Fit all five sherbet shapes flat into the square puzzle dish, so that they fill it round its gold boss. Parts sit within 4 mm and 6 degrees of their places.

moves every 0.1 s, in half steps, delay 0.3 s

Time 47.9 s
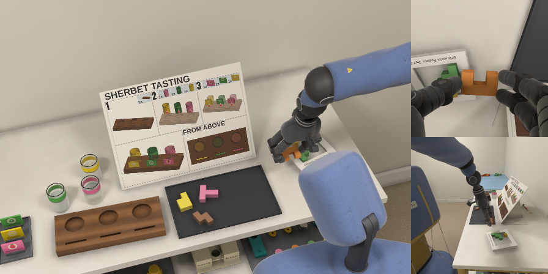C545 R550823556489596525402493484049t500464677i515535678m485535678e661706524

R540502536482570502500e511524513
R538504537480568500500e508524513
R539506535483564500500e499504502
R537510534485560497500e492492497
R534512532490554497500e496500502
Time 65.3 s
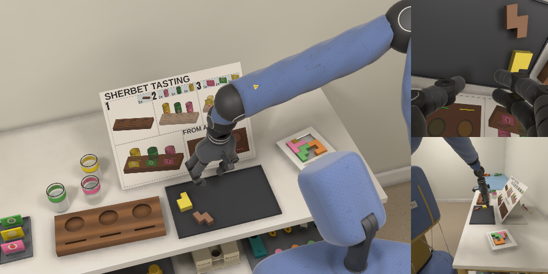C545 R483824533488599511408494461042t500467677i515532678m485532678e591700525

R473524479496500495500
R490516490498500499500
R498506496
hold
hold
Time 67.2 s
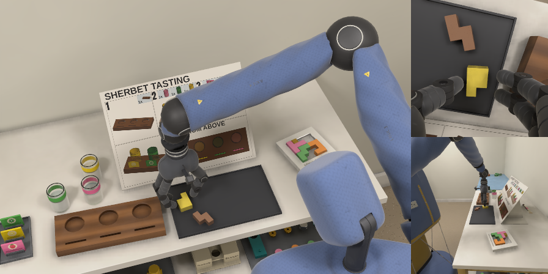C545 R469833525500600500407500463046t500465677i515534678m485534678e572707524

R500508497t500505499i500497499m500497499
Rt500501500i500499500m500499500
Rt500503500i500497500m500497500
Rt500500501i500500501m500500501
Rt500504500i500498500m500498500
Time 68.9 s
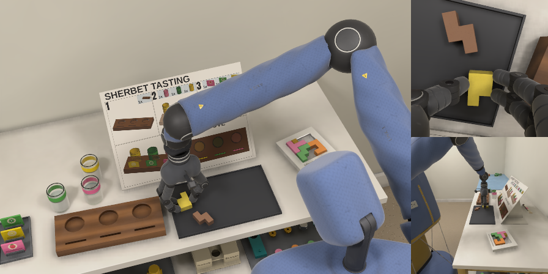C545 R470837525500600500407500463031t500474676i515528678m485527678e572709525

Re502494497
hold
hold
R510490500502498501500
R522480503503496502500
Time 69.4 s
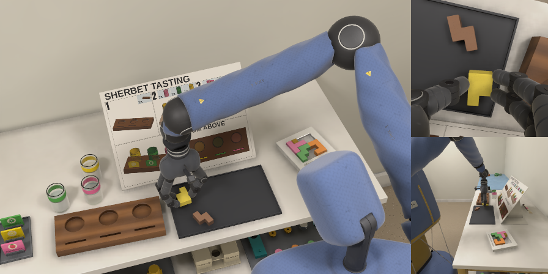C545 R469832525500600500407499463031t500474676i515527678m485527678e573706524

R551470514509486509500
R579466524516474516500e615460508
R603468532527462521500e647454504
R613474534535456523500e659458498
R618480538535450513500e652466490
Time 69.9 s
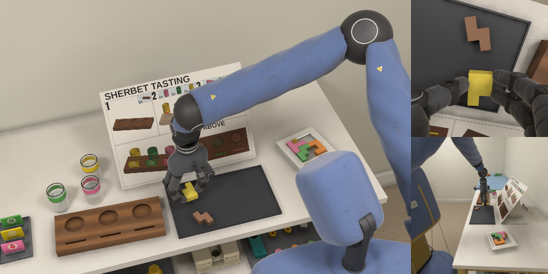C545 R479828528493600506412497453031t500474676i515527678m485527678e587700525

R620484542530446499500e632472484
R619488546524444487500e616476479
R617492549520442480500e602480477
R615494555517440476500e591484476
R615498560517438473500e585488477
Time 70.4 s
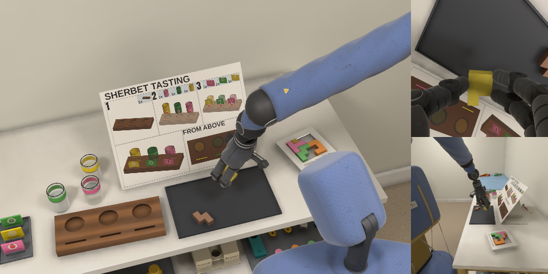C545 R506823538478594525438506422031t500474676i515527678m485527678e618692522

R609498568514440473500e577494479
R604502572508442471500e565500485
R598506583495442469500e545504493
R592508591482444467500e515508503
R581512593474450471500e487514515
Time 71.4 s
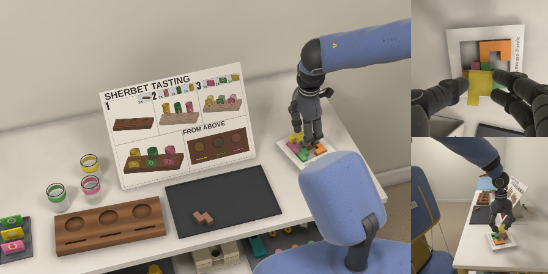C545 R561828578499600502542503409031t500474676i515527678m485527678e646694520

R499506504e502518514
Re501512508
hold
R498498499
hold
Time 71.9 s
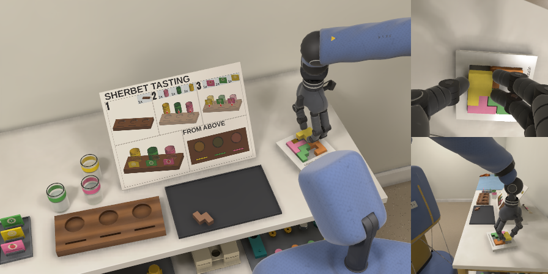C545 R565831584500600499548499412031t500474676i515527678m485527678e646699524

hold
R497496498
R494496498
hold
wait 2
R503500500
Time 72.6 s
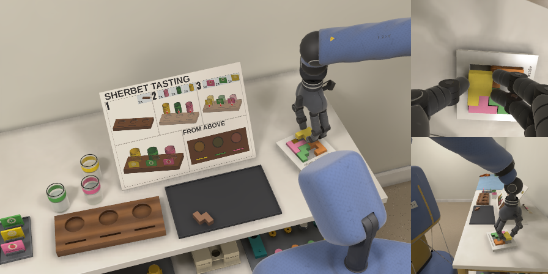C545 R564831584500600499548499412031t500474676i515527678m485527678e646699524

R506504502499498502500
R504506501
R500504500
hold
hold
hold
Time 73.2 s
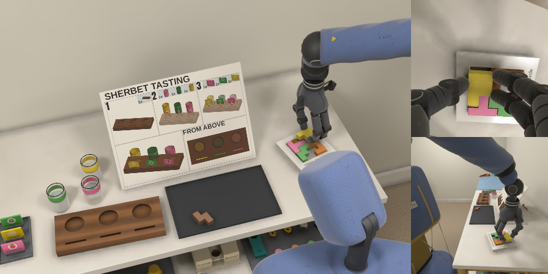C545 R565833584500600499548499413031t500474676i515527678m485527678e647701525

R500498497
R500500497
R498502496
R497502498
R498504499
R498504499
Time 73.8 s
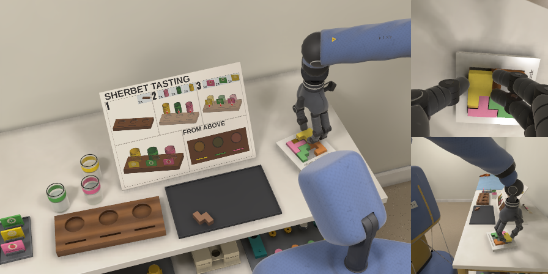C545 R565833584500600499548499413031t500474676i515527678m485527678e647701525

R500502497
hold
hold
hold
Rt500504499i500498500m500497499
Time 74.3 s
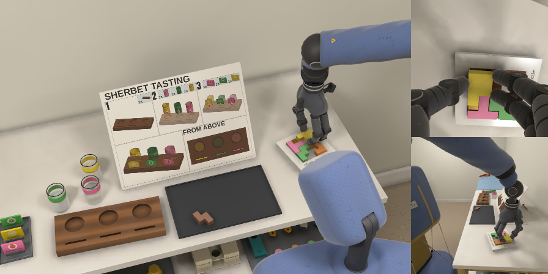C545 R565834584500600498548499413031t500474676i515527678m485527678e647701525

Rt500501500i500500501m500500501
Rt500499500i500502500m500502500
Rt500497500i500503500m500503500
Ri500504500m500504500
Ri500503500m500503500
Ri500503500m500503500
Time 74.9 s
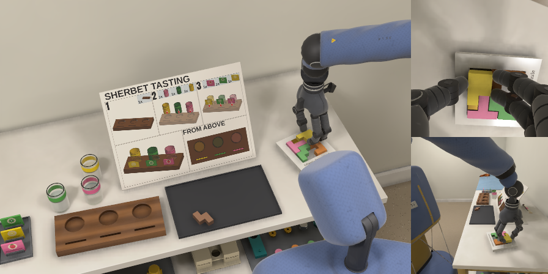C545 R565834584500600498548499413034t500471677i515528678m485528678e647701525

hold
Ri500502500
hold
Rm500502501
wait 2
R497488498i500499501
R491476491i500498500
R472464467508488503500t500498500i500498500m500499500
R450458440518474506500t500495500i500502500m500501500
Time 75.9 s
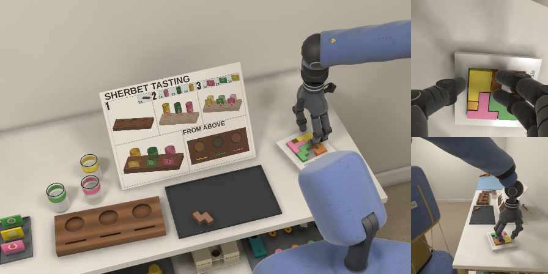C545 R565834584500600498548499413039t500470677i515532677m485531678e647701525

R430460416534460507500e512452459
R417468403543452511500e507452459
R409478400540446509500e490460469
R405486405529440504500i500501500e468470482
R402494410518436496500e445476490
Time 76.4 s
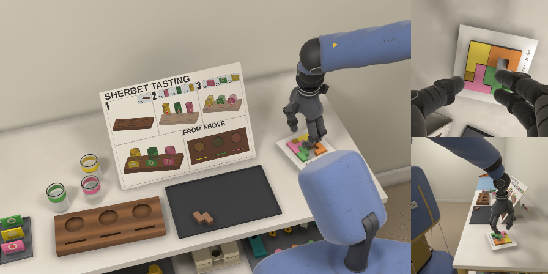C545 R554826571494599515565515426044t500466677i515532678m485533679e648691517

R402494413510436490500e432480496
R401496412505436489500e426482496
R400496413505434489500e422484496
R400500413504434488500e415488496
R398502415500436486500e406494497
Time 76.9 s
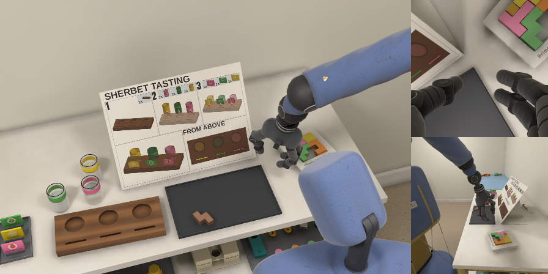C545 R529823548483594529594524476046t500465677i515533678m485533679e632683513

R396506418491438479500e389498494
R397510421482442470500e368504492
R399514425478448469500e359512490
R408520432478456472500e363520488
R429526444484468481500e389524490
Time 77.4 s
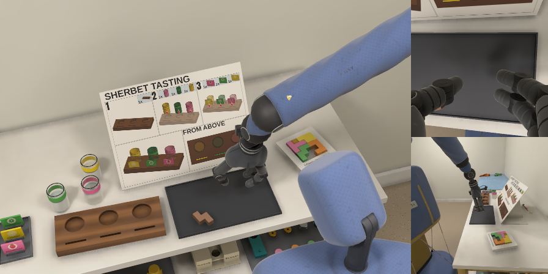C545 R502824526484597517594510532046t500465677i515533678m485533679e603680510

R449530458491478489500
R472524477496488495500
R487516488
hold
hold
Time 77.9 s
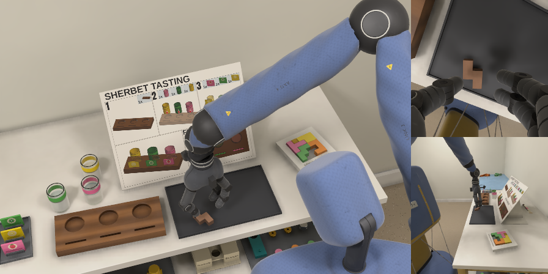C545 R483831511501600501580498559046t500465677i515533678m485533679e576684506

R501498498
hold
hold
hold
R501498498
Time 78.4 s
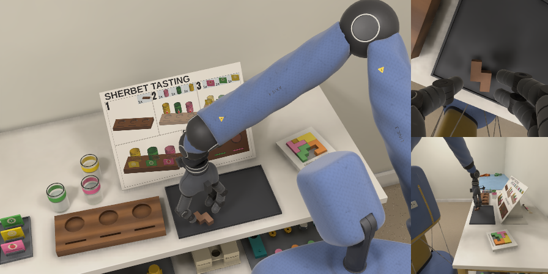C545 R483832511501600501580499560046t500465677i515533678m485533679e576685507

hold
R501498498
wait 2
R504512498499504502500
R506524495499506502500t500501499m500499499
R505528496t500504499i500498500m500496499
R502520497t500503500i500497500m500497500
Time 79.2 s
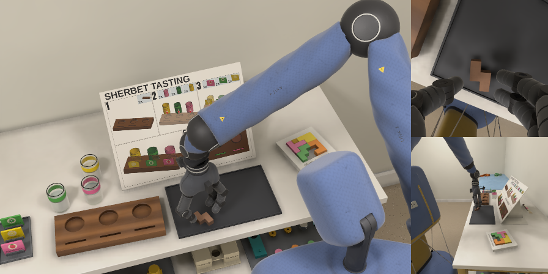C545 R483833511501600501581499559046t500465677i515533678m485533679e576685508

R500512497i500499500m500499500
R500508497t500504499i500496499m500496499
Rt500501500i500499500m500499500
Rt500499500m500501500
Rt500502501i500497501m500497501
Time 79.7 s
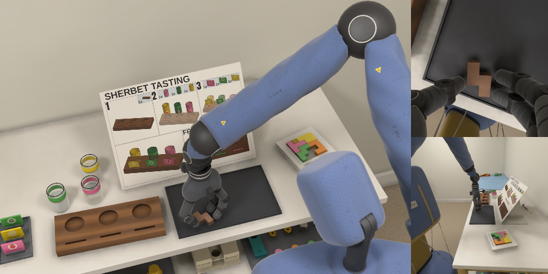C545 R484838510500600500582500558039t500469676i515531678m485530678e575689510

Rt500504500i500496500
Ri500495500m500495500
Rt500500501i500495500m500499500
Rt500501500i500499500m500498500
R500490497t500505499i500498499m500496499
R500482497t500508497i500497498m500494498
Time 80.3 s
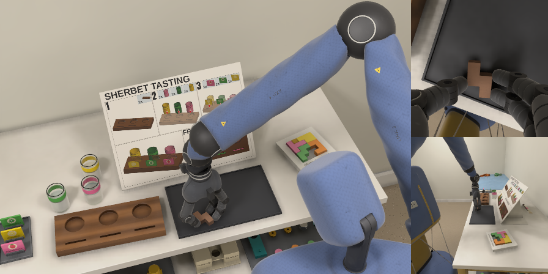C545 R484839510500600500582500558033t500471677i515526678m485527678e575689510

R498472499t500509497i500495498m500494498
R498466499i500494498m500493498
R501474498i500494499
hold
hold
hold
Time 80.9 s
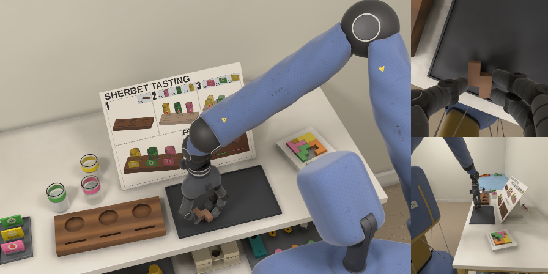C545 R484833510500600500582500558031t500473676i515526678m485526678e578686508

hold
R502488501500504500500
R510476507502508501500
R535464523507520510500
R564460541513532519500e608470504
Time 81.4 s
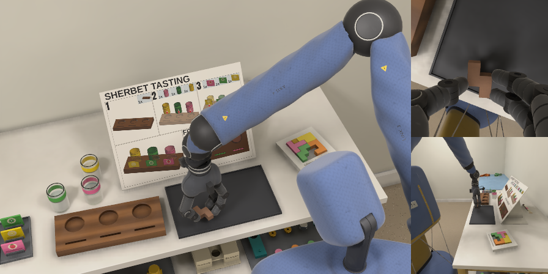C545 R484833510500600500582500557031t500473676i515526678m485526678e578685508

R590466557519544528500e636464499
R601476565523552533500e646476501
R606484568517560532500e642494511
R605490573510566524500e626506514
R604494574500568517500e609514512
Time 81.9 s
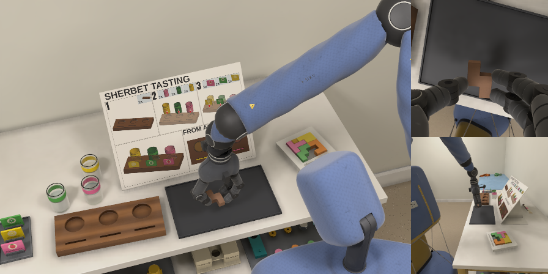C545 R496825519489599510592506538031t500473676i515526678m485526678e598679508

R603496576493570513500e597518508
R603496576489570509500e589518507
R605498577487570505500e581522507
R603500579480568498500e563526511
R601504579470566491500e544530517
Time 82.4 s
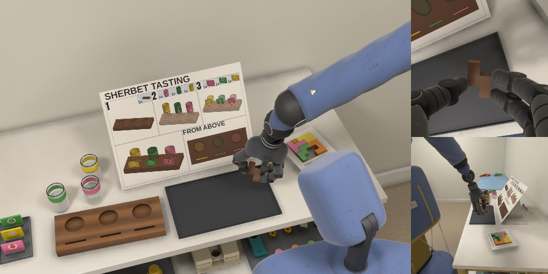C545 R526823541480594526593526475031t500473676i515526678m485526678e636681511

R595508577465560487500e525532523
R588516573465550487500e512534528
R568524556474538489500e505534531
R548530539486528492500e501532530
R524526517495516494500
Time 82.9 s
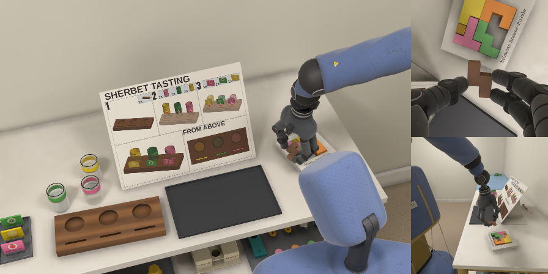C545 R551824559494599512567513427031t500473676i515526678m485526678e647687514

R508518506498508496500
R498508499
hold
hold
hold
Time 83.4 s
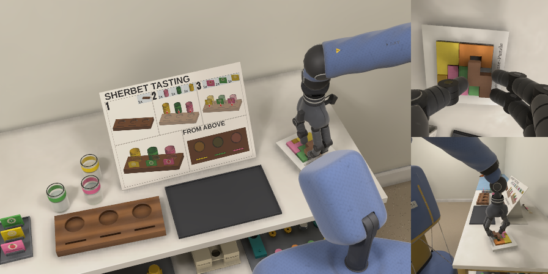C545 R563831568500600499548499413031t500473676i515526678m485526678e649694519

hold
hold
R496496499
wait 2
R497498498
hold
R500500497
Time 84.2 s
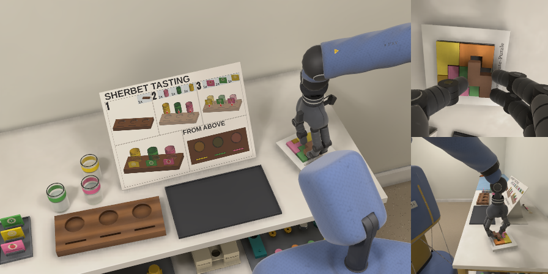C545 R563832568501600499548499413031t500473676i515526678m485526678e648694520

R504502498500502500500
R507504497
R504506498
R500504497
hold
R498498499
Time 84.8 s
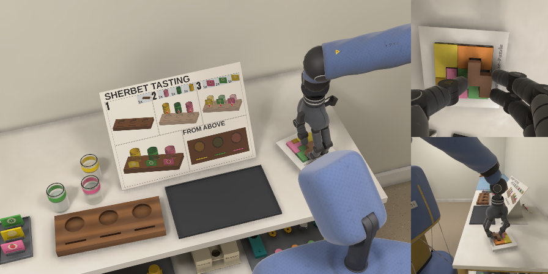C545 R564833568501600499548499412031t500473676i515526678m485526678e649695520

hold
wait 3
R498498499498498499500
R498500499
R498504499
R498504499
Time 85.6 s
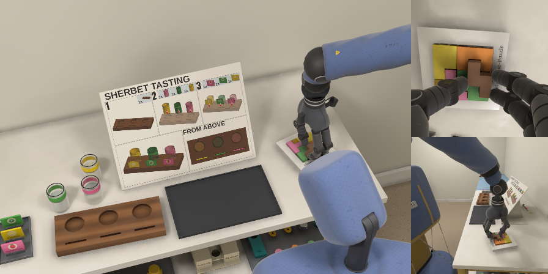C545 R564834568501600499548499412031t500473676i515526678m485526678e649695521

R500504497
hold
hold
Rt500504499i500497499m500496499
Rt500500501i500499500m500499500
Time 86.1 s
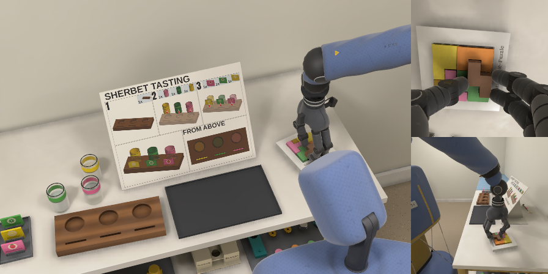C545 R564834568501600499548498413031t500473676i515526678m485526678e649696521

Rt500498500i500502500m500502500
Rt500497500i500503500m500503500
Rt500496500
hold
Rt500496501i500501500
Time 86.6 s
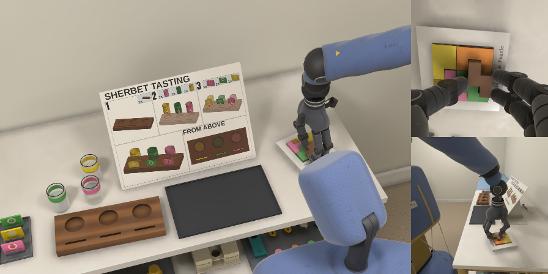C545 R564834568501600499549499413034t500472676i515529678m485529679e649696521

Rt500496501
R498502499t500495502
hold
Rt500494502
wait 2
Rt500494502
hold
Rt500494501
hold
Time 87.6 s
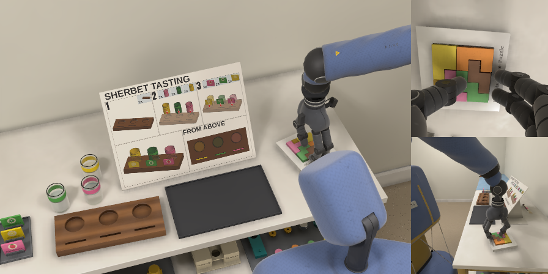C545 R564834568501600499548498413037t500470676i515530678m485530679e649696521

hold
R500490497
R499470494t500497501
R500438490503500500500t500501501m500501500e510468468
R504412481509500501500t500498500i500505500m500506500e526452450
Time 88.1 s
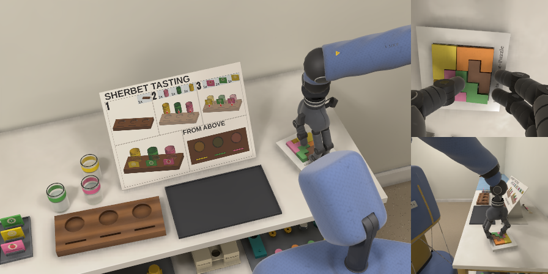C545 R564834568501600499548499413041t500467676i515530678m485530679e649696521

R510402465520500507500t500490500i500514500m500514500e553448432
R514406453529500511500t500481500i500521500m500521500e576450421
R519414440533500512500t500481500i500520500m500520500
R520420434532500510500m500513499
R519434435521500508500
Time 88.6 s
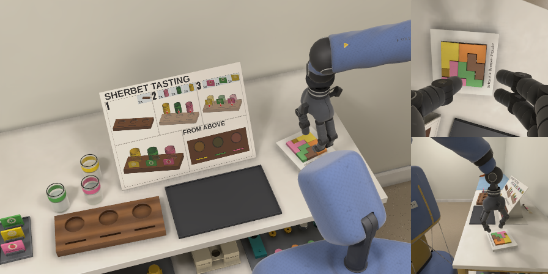C545 R566816563498600509548509413058t500459677i515539678m485539679e659683506

R516450443512500504500
R509470460504500501500m500501500e531488461
R505484476e516492477
R501492488
hold
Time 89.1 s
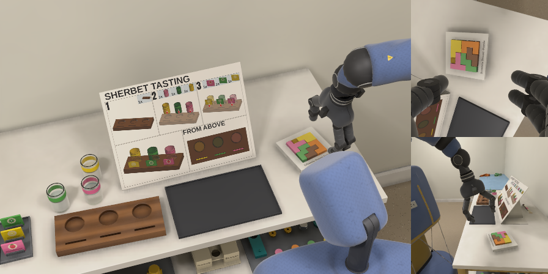C545 R571799548490595530547531417090t500443677i515555678m485555678e675676488

R498498499500500500500
hold
hold
R498498496
hold
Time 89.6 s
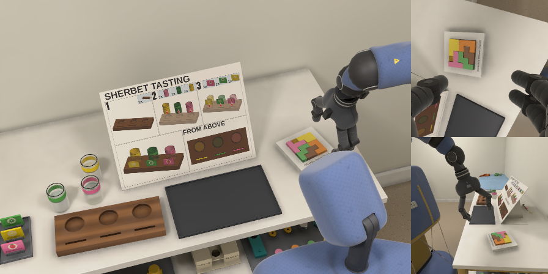C545 R571797547490595530547531417090t500443677i515555678m485556678e675676486

hold
hold
hold
hold
hold
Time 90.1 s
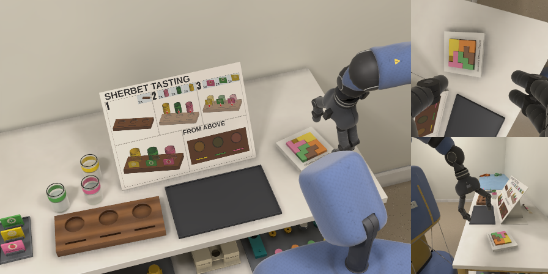C545 R571798546490595530547531417090t500443677i515555678m485556678e675676486

hold
hold
hold
hold
hold
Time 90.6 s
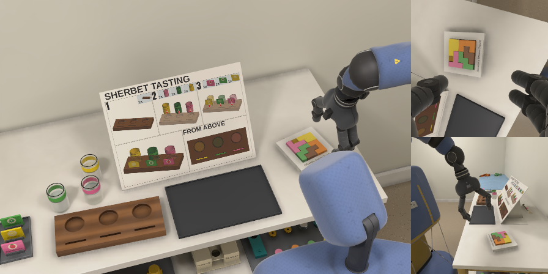C545 R571798546490595530547531417090t500443677i515555678m485556678e675676486

done
